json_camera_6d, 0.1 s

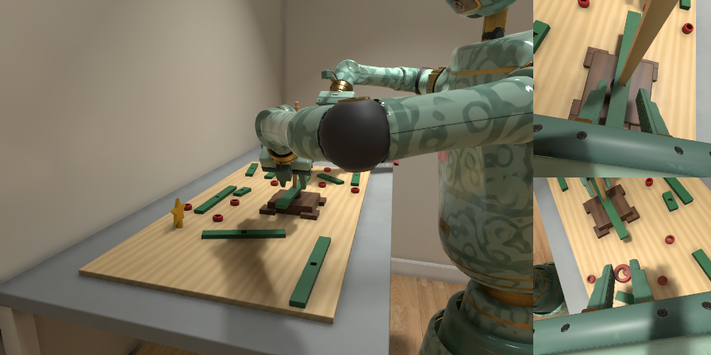R 177 -146 1128, -36 86 -36, -84 -13 53, 22. L 64 12 924, 20 54 82, 95 9 -30, 40. Base. Camera 341, 0 -96 -26
{"right": {"position": [0.177, -0.146, 1.128], "rotation": [-0.407, -0.495, -0.768, -0.839, -0.131, 0.529], "gripper": 0.022}, "left": {"position": [0.064, 0.012, 0.924], "rotation": [0.236, -0.838, 0.492, 0.951, 0.094, -0.296], "gripper": 0.040}, "base": [0.000, 0.000, 0.000]}

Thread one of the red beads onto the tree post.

{"right": {"position": [0.161, -0.160, 1.088], "rotation": [-0.402, -0.494, -0.771, -0.843, -0.128, 0.522], "gripper": 0.000}, "left": {"position": [0.060, 0.010, 0.879], "rotation": [0.236, -0.838, 0.492, 0.950, 0.092, -0.298], "gripper": 0.040}, "base": [0.000, 0.000, 0.000]}
